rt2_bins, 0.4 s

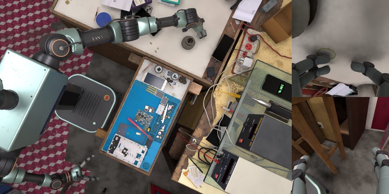R 345 -307 609, 68 54 -50, 56 -82 -14, 126, tips 0 -75 146, 12 74 147, -12 74 147. L 577 744 762, 37 34 -87, -68 73 0, 37, tips 0 28 129, 12 -26 130, -12 -27 131. Camera 484 167 1912, -3 6 -100, 91 42 0

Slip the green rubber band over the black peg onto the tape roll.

0 128 128 128 128 128 128 0 128 128 128 128 128 128 128 128 128 109 132 127 124 132 128 179 128 128 128 128 128 128 128 128 128
